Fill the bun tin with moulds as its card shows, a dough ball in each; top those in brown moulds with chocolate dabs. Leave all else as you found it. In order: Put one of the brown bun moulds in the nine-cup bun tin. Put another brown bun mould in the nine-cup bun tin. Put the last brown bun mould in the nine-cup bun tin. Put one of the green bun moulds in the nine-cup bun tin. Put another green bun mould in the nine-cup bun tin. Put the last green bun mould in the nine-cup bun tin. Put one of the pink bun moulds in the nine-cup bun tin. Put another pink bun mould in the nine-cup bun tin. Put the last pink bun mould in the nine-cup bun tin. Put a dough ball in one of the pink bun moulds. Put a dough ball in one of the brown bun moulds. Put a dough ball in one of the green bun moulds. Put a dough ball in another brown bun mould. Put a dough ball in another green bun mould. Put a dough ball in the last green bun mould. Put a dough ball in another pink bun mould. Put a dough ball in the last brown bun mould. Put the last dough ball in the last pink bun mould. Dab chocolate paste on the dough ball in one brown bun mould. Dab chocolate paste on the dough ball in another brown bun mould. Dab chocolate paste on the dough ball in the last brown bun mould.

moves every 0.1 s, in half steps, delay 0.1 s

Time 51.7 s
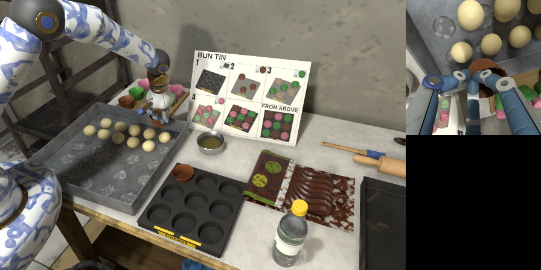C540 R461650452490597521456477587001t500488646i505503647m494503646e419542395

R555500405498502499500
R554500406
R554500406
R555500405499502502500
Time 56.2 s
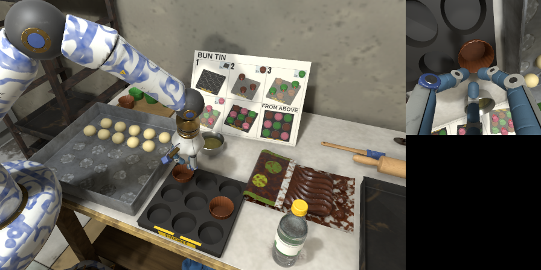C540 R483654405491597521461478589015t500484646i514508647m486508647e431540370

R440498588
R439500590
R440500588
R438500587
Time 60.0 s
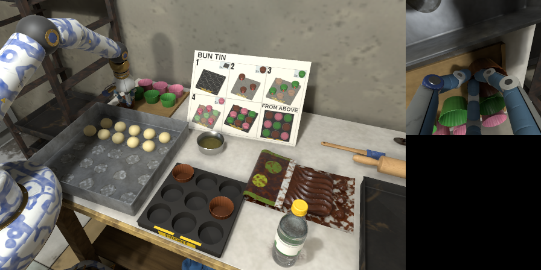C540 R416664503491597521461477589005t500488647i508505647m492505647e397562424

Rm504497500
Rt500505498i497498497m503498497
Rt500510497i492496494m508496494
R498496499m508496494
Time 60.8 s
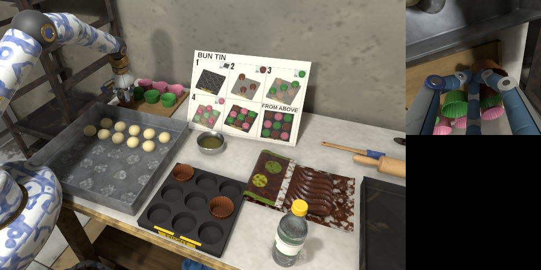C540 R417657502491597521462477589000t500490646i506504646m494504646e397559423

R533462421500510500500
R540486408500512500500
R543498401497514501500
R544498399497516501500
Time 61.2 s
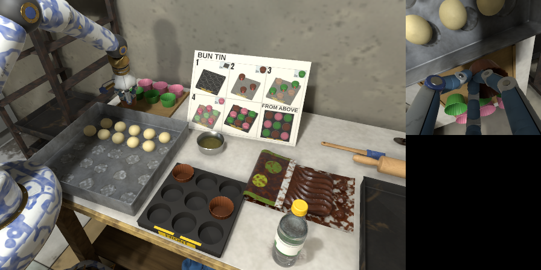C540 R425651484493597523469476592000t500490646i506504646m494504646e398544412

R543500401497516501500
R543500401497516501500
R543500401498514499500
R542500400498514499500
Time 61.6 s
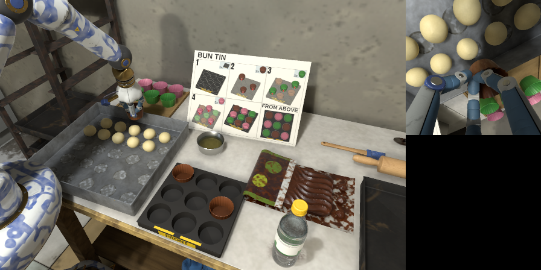C540 R434650462496597523481477595000t500490646i506504646m494504646e402535401

R542500400499516502500
R543500401499516502500
R544500399498514499500
R542500398498514499500
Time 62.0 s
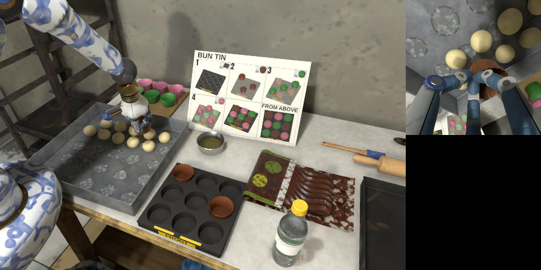C540 R443651441498597523492476597000t500490646i506504646m494504646e406529389

R543498401497514501500
R543500401497516501500
R543500401500516500500
R542500400500514500500
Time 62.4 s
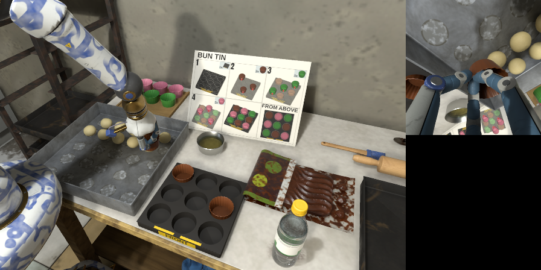C540 R453651419501597523503477597000t500490646i506504646m494504646e409526378

R542500400497514501500e511496465
R542500403497516501500e512498468
R542500403500516500500e514500464
R542500398500514500500e517502462
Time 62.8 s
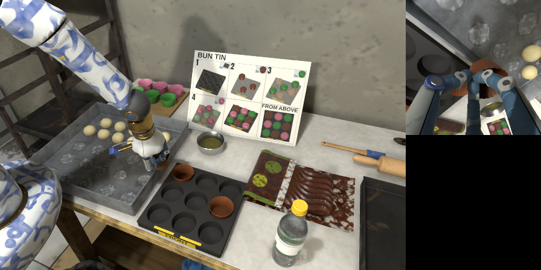C540 R462650397503597523514477596000t500490646i506504646m494504646e412525369

R542500400498514499500
R542500403498516499500
R542500403498516499500
R541502402500514500500
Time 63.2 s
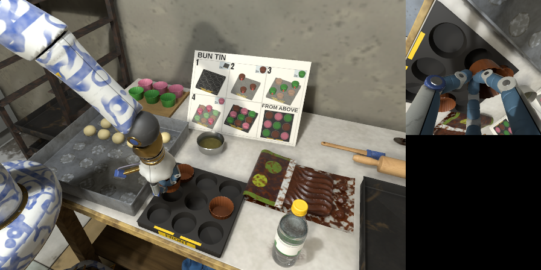C540 R472651375506597522525477594000t500490646i506504646m494504646e416526360

R542514404500514500500
R537528413498514499500
R524544443498510499500
R513554471498506499500
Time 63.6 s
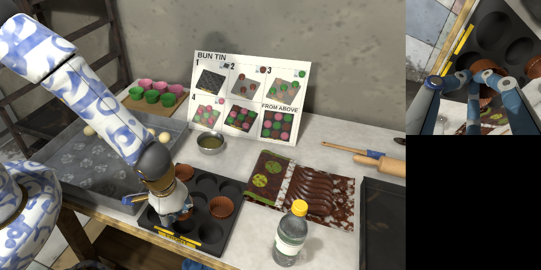C540 R480655356508597521534477591000t500490646i506504646m494504646e423530352

R505550489
R501538498
R498520499
hold
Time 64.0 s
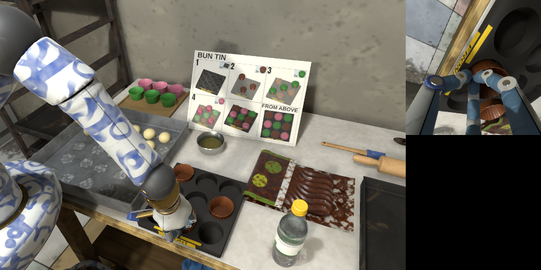C540 R481665353508597521536478591000t500490646i506504646m494504646e430536349

hold
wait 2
Rt500505498i494496497m506496497
Rt500502499i498499499m502499499
Rt500499500i501500500m499500500
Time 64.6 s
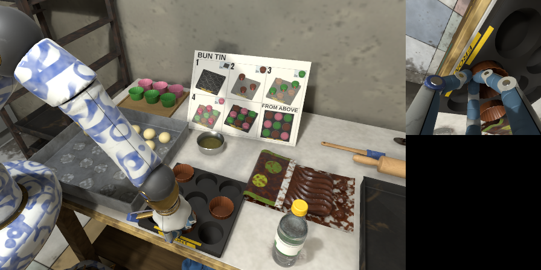C540 R481665353509597521536478591000t500490647i506504646m494504646e430537349

Rt500499500i501501500m499500500
Rt500498500i502501500m498501500
Rt500498500i502501500m498501500
Rt500495500i506503500m494503500
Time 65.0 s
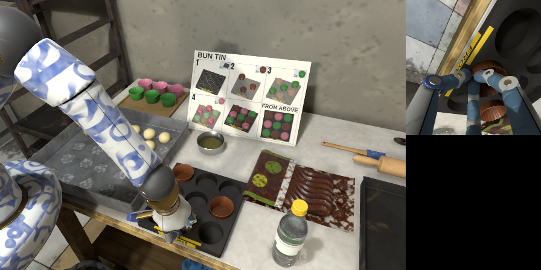C540 R481665353509597521536478591005t500487647i508505647m492505647e430537349

hold
Rt500498500
hold
hold
R500496500m499500500
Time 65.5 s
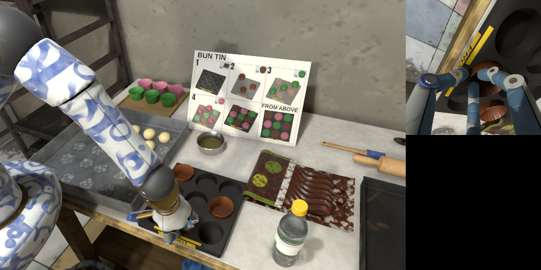C540 R481665353509597521536478591015t500483647i513508647m487508647e430537349

R500490500
R497472496
R496454500
R490450529502500501500
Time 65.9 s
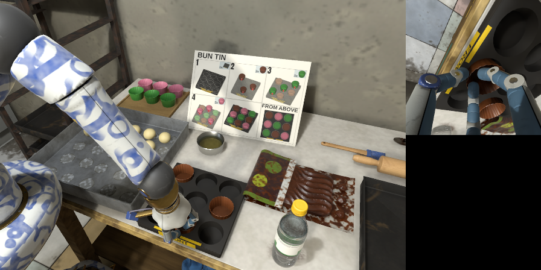C540 R481662353509597521536478591016t500483647i513508647m487508647e429535349

R485458564
R484474588503502499500
R482490603
R482500607503502499500
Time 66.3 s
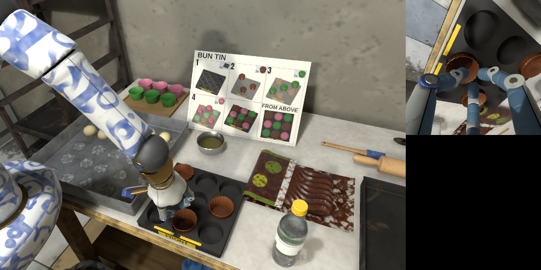C540 R478653365509597522536476590016t500484647i513508647m486508647e422529355

R483500605
R483500605503502499500
R483500605
R483500605503502499500
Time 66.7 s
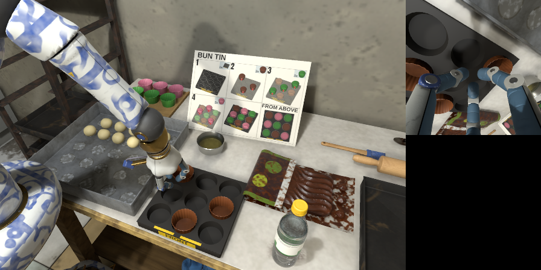C540 R474653388510597523538475589016t500484647i513508647m486508647e419528366

R483498605
R481500605503500499500
R481500605504502500500
R483500605e481514560
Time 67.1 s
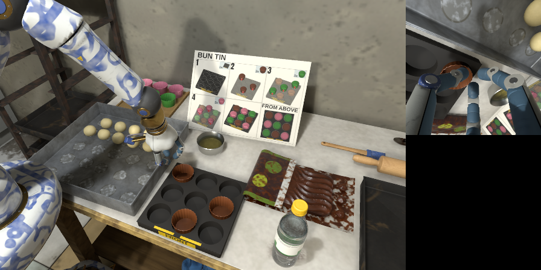C540 R470653411511597524538474589016t500484647i513508647m486508647e416530377

R483498605504502497500
R482500607
R483500605
R483500605503500499500
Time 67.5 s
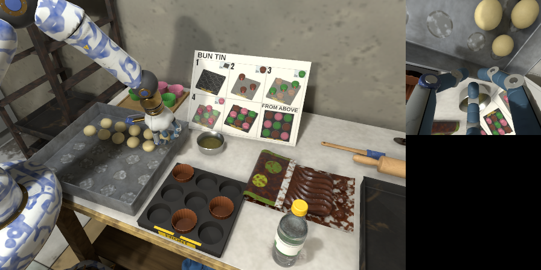C540 R466653435512596525540472587016t500484647i513508647m486508647e411533391

R481500605505502498500
R480498606
R483498605503502499500
R483500605503502499500
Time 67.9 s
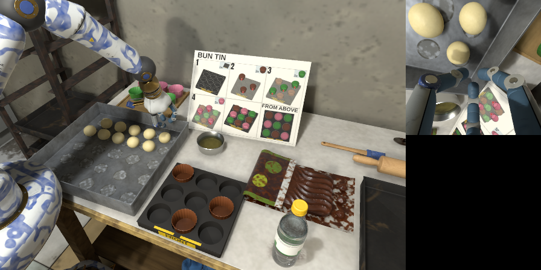C540 R462654458512596527540471587016t500484647i513508647m486508647e407540403

R483500605504502497500
R483500605
R483500604504502497500
R482500603
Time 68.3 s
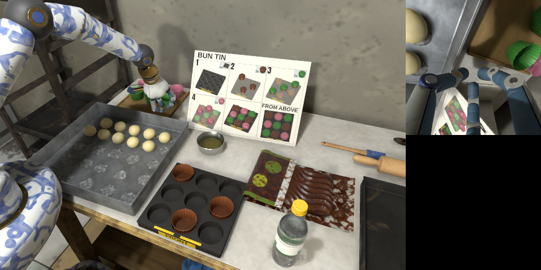C540 R458654481513595527542470586016t500484647i513508647m486508647e402550415

R483500595505500498500
R487500574
R491500554
R497500528
